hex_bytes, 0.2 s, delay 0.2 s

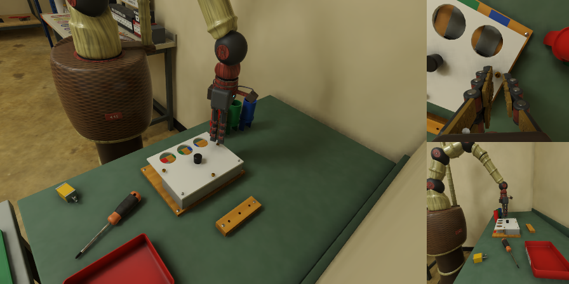R 59 476 600, -1 100 0, 35 1 94, 15. Base. Camera 581, 6 64 76, 100 -9 0

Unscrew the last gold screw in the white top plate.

7FA806849800800800E2E800800800
